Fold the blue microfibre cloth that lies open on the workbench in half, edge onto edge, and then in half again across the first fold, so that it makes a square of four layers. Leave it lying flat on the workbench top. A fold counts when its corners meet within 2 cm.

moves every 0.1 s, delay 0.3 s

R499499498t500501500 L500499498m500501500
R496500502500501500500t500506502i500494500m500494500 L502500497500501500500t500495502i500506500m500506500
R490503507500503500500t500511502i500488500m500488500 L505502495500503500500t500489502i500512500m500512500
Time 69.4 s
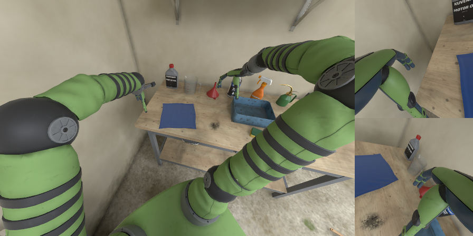C547 R572602399500600500450500587118t515472641i523610644m506610644e568523288 L440624394500600500550500413118t515527641i523390644m506390644e437538280

R482508511500505500500t500511504i500488500m500488500 L509504493499505500500t500489502i500512500m500512500
R475512512499507500500t500512501i500488500m500488500 L512506492499507500500t500492503i500512500m500512500
R470517507499508499500t500509499i500488500m500488500 L515508491499508499500t500490500i500512500m500512500
R466521502499509499500t500505498i500488500m500488500 L516510490499509499500t500492499i500512500m500512500
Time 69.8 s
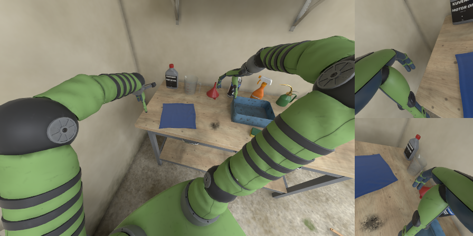C547 R569603401500600500453500588102t515482644i523599644m506600644e568523290 L441624393500600500548500412102t515517643i523401644m506401644e437537280

R465525495499509499500t500505500i500488500m500488500 L517512489499510499500i500512500m500512500
R464527489499510500500t500506501i500488500m500488500 L517513488498510500500t500495500i500512500m500512500
R464530484499511500500t500508499i500488500m500488500 L518515488498511500500t500492499i500512500m500512500
R465532480499511500500t500508499i500488500m500488500 L518516489498511499500t500491500i500512500m500512500
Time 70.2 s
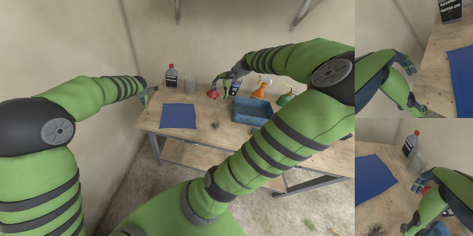C547 R559610403501600498461502592080t515490646i523584644m506585644e567523291 L447628390500600498539498408079t515510646i523416644m506416644e437537279

R466533478499511500500t500506501i500488500m500488500 L518518489499511499500t500493501i500512500m500512500
R468534476499511500500t500510501i500495500m500495500 L517519490499511499500t500490501i500505500m500505500
R471535476498511499500t500512502i500496500m500496500 L517520490498511499500t500490501i500504500m500504500
R473536475498511499500t500512501m500498500 L515520491498511499500t500489501
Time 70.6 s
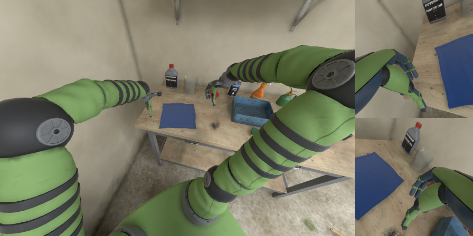C547 R547621397500600496473504596055t515499645i523568644m506569644e565522290 L453633387500600496527496404055t515502645i523432644m506432644e436537279

R476536477499511500500i500499500m500499500 L513520491498511499500t500488501
R479535478499510500500t500503500i500497499m500498499 L511520492499510499500t500498500i500503499m500502499
R482534480499509500500t500503500i500499500m500499500 L509518493499510500500t500499500i500500499m500501500
R485532482499509500500i500499500m500499500 L508518494499509500500t499500500i500499500
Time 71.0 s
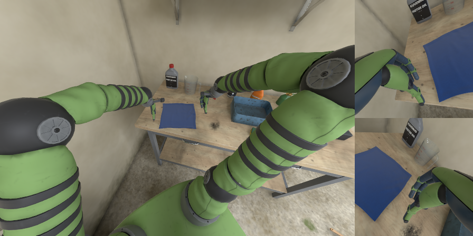C547 R538633389501600494486506599037t515512646i523565644m506565644e561521291 L458640384500600494514494401038t515488646i523436644m506435644e435538281

R488531484499508500500i500501500e492501518 L506517496499508500500t500493501i500502500m500501500
R491528487499507500500t500503501i500499500 L505515497499507499500t500496500i500500501m500499500
R493522490499506500500t499502500i500501500 L503512497499505499500t500497500i500502499m500500499
R496512494 Li500498500m500499500
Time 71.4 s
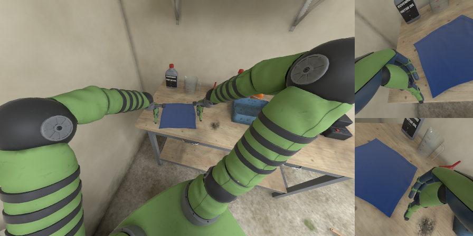C547 R534643384501600492495508600033t515515646i523563644m506564644e558521294 L461646383500600493505493400036t515487646i523436643m506436644e434539282

hold
L500500498500501500500
hold
hold
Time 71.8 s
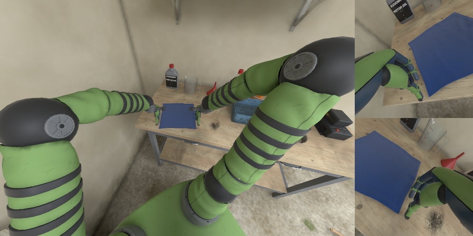C547 R532650381500600491501509600032t515517647i523564644m506564644e559522300 L462650382500600491499491400032t515483647i523436643m506436643e433541285

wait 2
L499498498
R499498498
L499498498
hold
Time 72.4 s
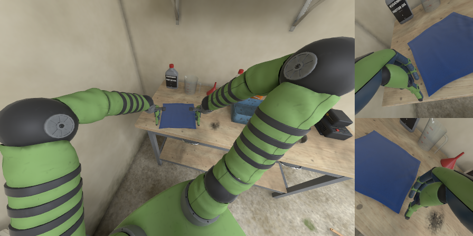C547 R532650381500600491501509600032t515517647i523564644m506564644e559522300 L462650382500600491499491400032t515483647i523436643m506436643e433541285

R500498498
hold
hold
R488505500 L511504500
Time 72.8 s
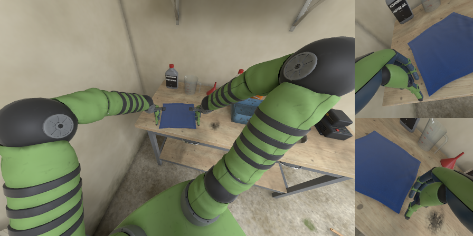C547 R532650381500600491501509600032t515517647i523564644m506564644e559522300 L462650382500600491499491400032t515483647i523436643m506436643e432541285

R477511501 L522510501
R474521502 L526520502
R479526502 L521526502
R487521501 L512521500
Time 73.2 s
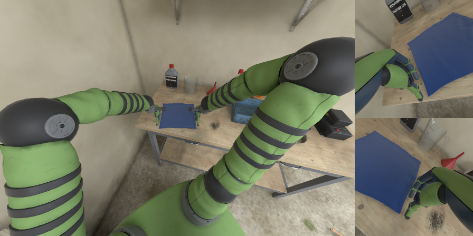C547 R529651381500600491501509600032t515517647i523564644m506564644e562524303 L465651382500600491499491400032t515483647i523436643m506436643e435542286

L505512499
R497503498501500500500 L501503498501500500500
hold
hold
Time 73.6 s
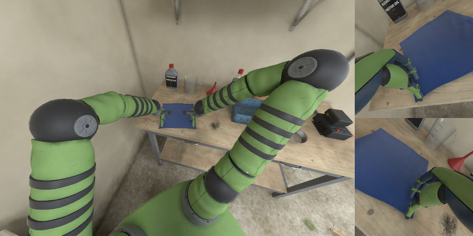C547 R523658382500600491501509600032t515517647i523564644m506564644e573532315 L470658383500600491499491400032t515483647i523436643m506436643e440545288

hold
hold
R500499499 L499500499
R500500499 L499501499
R500501499 L499502499
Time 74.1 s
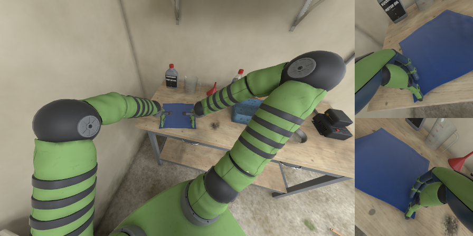C547 R523659382500600492501508600032t515517647i523564644m506564644e574532315 L470659383500600492499492400032t515483647i523436643m506436643e441545289

R499502499 L500503498
R499503498 L500503498
R500503498 L500503498
R500502498 L500502499
hold
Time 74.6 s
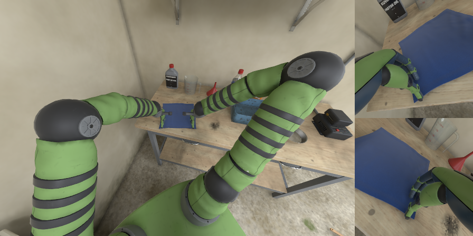C547 R523659382500600492501508600032t515517647i523564644m506564644e575533317 L470660383500600492499492400032t515483647i523436643m506436643e442546289

Rm500501500 L500501498
hold
Li500500501
Lm500499501
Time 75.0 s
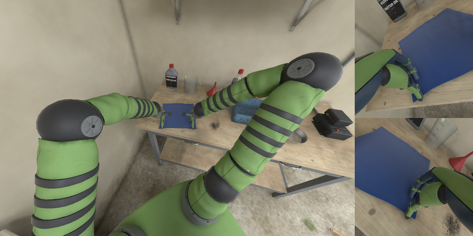C547 R523660382500600492501508600032t515517647i523564644m506564643e575534317 L470660383500600492499492400032t515483647i523436643m506436643e442546289

hold
R500500499
R500501499 L500502498
Rm500501501
Rt500503500i500498500m500498501 Lt500498500i500503500m500502501
R500501498t500505500i500496500m500496500 Lt500495500i500506500m500505500
Rt500505500m500495500 Lm500505500
Rt500504500i500496500 Lt500499500i500501500m500501500
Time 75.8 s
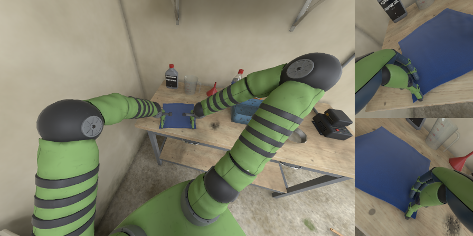C547 R523660382500600492501508600032t515517647i523564643m506564643e575534318 L470660383500600492499492400031t515483647i523436644m506436644e442546289

R500501498t500506501m500499500 Lt500494501i500503499m500502500
Rt501512500i499495498m500497499 L499502498t501488501i499507498m500503499
Rt501516500i499492498m500496499 Lt501484500i499509497m500505498
Ri499493498m500496499
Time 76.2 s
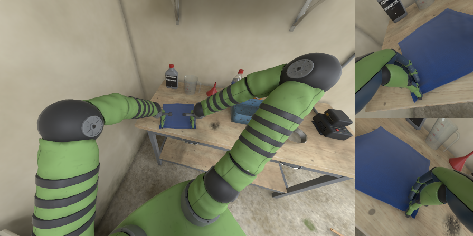C547 R523661382500600492501508600022t515522647i523559643m506559643e575534318 L470660383500600492499492400023t515479647i523441644m506441643e442546289

Rt501512499i499494498m500495499 Lt501488499i499505498m500503499
Rt501510499i500495499m500495499 Lt501490499i499505499m500504500
R500502499t501510499m500495499 Lt500490499m500504500
Rt501511499i499494499m500496500 Lt501490499i500506499m500504500
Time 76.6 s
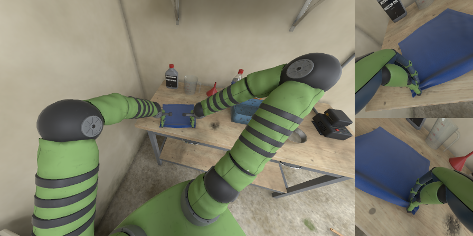C547 R523661382500600492501508600006t515533647i522552641m506556642e576534318 L470660383500600492499492400006t515468647i522449641m506445642e442546290

Rt501512499m500496500 Lt501489499i500506499m500503500
Ri499494498m500496499 Lt501488499i499507499m500503500
Rt501513499m500496499 Lt501487499m500504499
Li499507498m500504499
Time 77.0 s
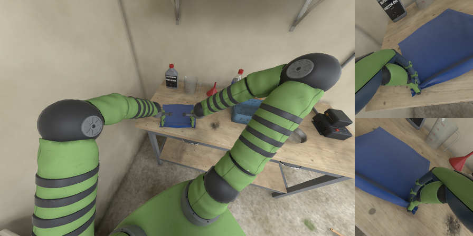C547 R523661382500600492501508600003t515533646i522551642m506552643e576534318 L470661383500600492499492400002t515468646i522451642m506450642e442546290

Ri499494498 Lt501486499
hold
R500497500 L499497500m500503499
R500488502 L499490502i498507497
R500478508500499500500t501514499m500496499 L499480507500499500500
R500469513 L499472512
R499465521 L500468519t501486499m500503499
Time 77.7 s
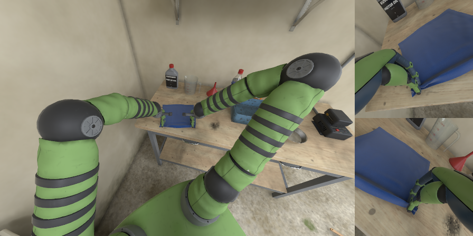C547 R523660382500600491501509600003t515533646i522550642m506551643e575533317 L470660383500600492499492400001t515468646i523452643m506451642e442546289

R500464530 L500467527500499500500
R500468539500499501500 L500471535500498500500
R500474547500498501500 L500476542
R500482552e528527535 L500484547
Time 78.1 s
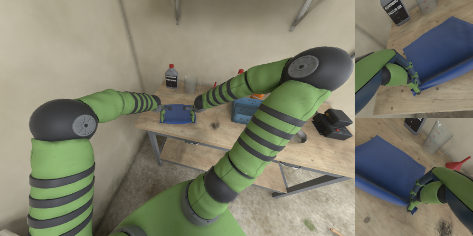C547 R523650388500600491500509600002t515533646i522550642m507551643e569529311 L470650389500600492500492400001t515468646i522452643m506451642e438546290

R500492555500498500500e532536544 L500492551500499500500
R500501555e529541549 L499501550501498500500
R500511552e522542549 L499510547
R500519545501499500500e516541546 L499517541
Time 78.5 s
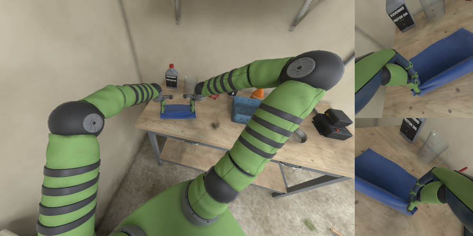C547 R523643405499600491498509600002t515533646i522550642m507551643e576535320 L470644404500600491502491400001t515468646i522452643m506451642e438555298

R500526537 L500523535501499500500
R500528529501499500500 L500525527
R500527521501499500500 L500525519500499500500
R500521513 L499519511
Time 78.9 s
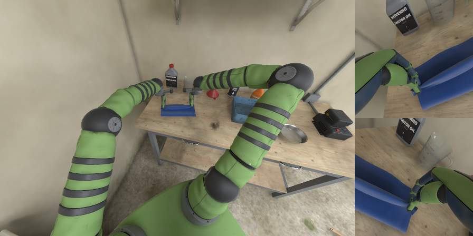C547 R523648421500600491497509600002t515533646i522550642m507551643e582549335 L470649419500600491503491400001t514468646i522452643m506451642e441572308

L499511504
L499504501501499500500
R500500499
hold
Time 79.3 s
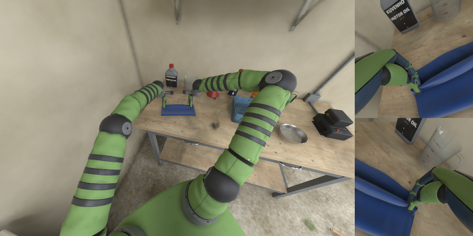C547 R523656427500600491496509600002t515533646i522550642m507551643e583555341 L470656424500600491504491400001t514468646i522452643m506451642e443581312

L500499498
L500499498
Rt501513499
Rt500505500i500499500m499501500 Lt501494500i500500499m500498500
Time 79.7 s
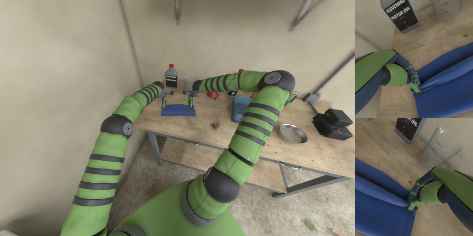C547 R523657427500600491496508600002t515533646i522550642m507551643e583556342 L470657425500600492505492400001t514468646i522452643m506451642e443582313

Rt500491500i501510501m500511500 Lt501508501i501489501m500488501
Rt500481500i501517501m500516500 Lt500518500i501481501m500483501
Rt500479499i500516501m500515500 Lt500520500i500481501m500484501
Rt500488500m500508501 Li500490500
Rt500496500 Li500497500
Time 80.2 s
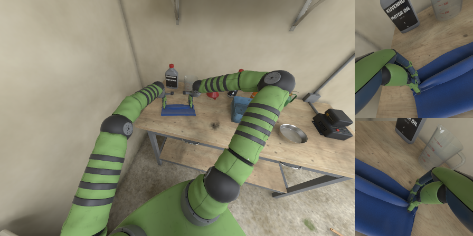C547 R523657427500600492496508600020t515525647i523560643m506561643e583556342 L470657425500600492505492400019t515475647i523442643m506440643e443582313

Lt500501500
hold
hold
R499498499 L499497498
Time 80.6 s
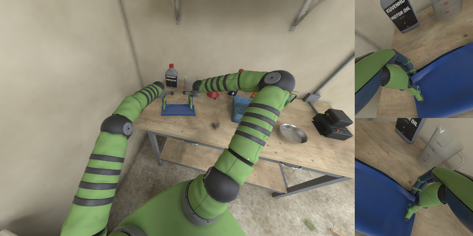C547 R523657427500600492496508600040t515513647i523568644m506569644e583556342 L470657425500600492505492400041t515487647i523431644m506431644e443582313

R499495499 L498489497
R499492499500499500500 L497480495
R500488498501495500500 L495471491
R500487498501490500500 L492468487
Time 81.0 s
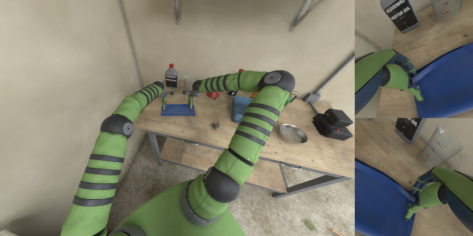C547 R523656427500600491496509600040t515513647i523568644m506569644e583556342 L470656424500600492505492400041t515487647i523431644m506431644e443581312

R500486498501482501500e513503493 L488467483501499500500
R500486498501475501500e520510493 L486468479
R500485497502468502500e528519494 L483469476502498500500
R501484497502464502500e535530497 L482469473502498500500
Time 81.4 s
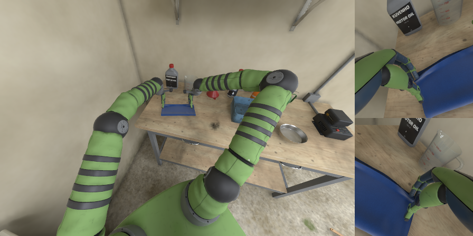C547 R523653427500600492487508599040t515513647i523568644m506569644e584555340 L468647421500600492505492400041t515487647i523431644m506431644e441573309

R501484497502460502500e541543501 L479470471502498500500
R502484496502457503500e543556506 L479472469502497500500
R503485494503454503500e539564509 L478475468502497500500
R505487492503454503500e531567513 L478476467502497500500
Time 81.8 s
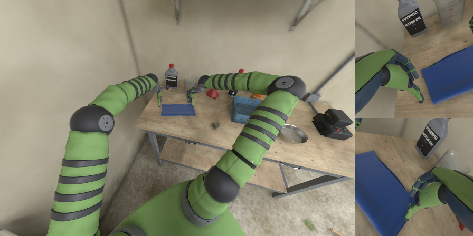C547 R523648427501600494450506586040t515513647i523568644m506569644e595562338 L462636414500600495507495400041t515487647i523431644m506431644e436559301

R505494491503454503500 L478478467502498500500
R505501491502456503500 L478479468502498500500
R504508492502459503500 L478482469502498500500
R503510494502463502500 L479483470501498500500
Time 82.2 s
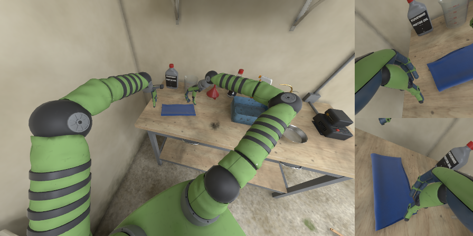C547 R524644425501600497417502556040t515513647i523569644m506569644e604577340 L456630405500600497510497401041t515487647i523431644m506431644e432549293

R501511495502468501500 L480486471501498500500
R500509497501474501500 L482489474
R500506497500483501500 L487494481
R500503498
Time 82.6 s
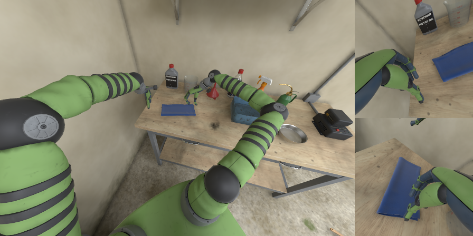C547 R526647423498600500400498509040t515513647i523569644m506569644e606597347 L448623394500600500512499401041t515487647i523431644m506431644e427538280

L497499495500499500500
R500499499
hold
hold
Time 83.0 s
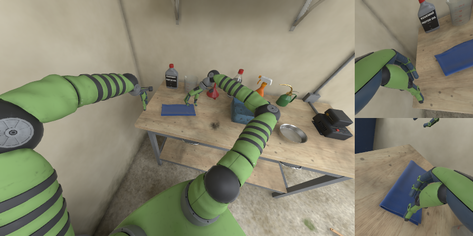C547 R526649423497600500400497494040t515513647i523569644m506569644e605601350 L445622390500600500513500401041t515487647i523431644m506431644e425535276

R500508498e501508501
R501518497501500499500e503513500
R501526497
R501527498
R500519498
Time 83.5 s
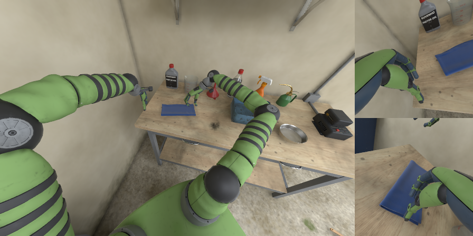C547 R526651423497600499400497494040t515513647i523569644m506569644e605603350 L445622390500600500514500401041t515487647i523431644m506431644e425535276

hold
hold
hold
hold
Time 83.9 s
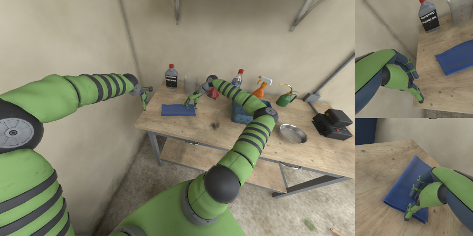C547 R526658423498600500400498494040t515513647i523569644m506569644e606606350 L445622390500600500514500401041t515487647i523431644m506431644e425535276

R500500499
hold
R499501499
R499501499
Rt500505500i500495500m500494500
R500500498t500510500i500490500
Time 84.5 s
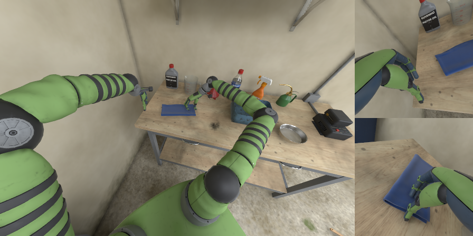C547 R526660423498600500400498494040t515513647i523569644m506569644e606607350 L445622390500600500514500401041t515487647i523431644m506431644e425535276

Rt500505500i500496500m500494500
R500500498t500505500i500495500m500494500
R500500499t500503500i500498499m500498499
R500501499t500509500i500494498m500497498
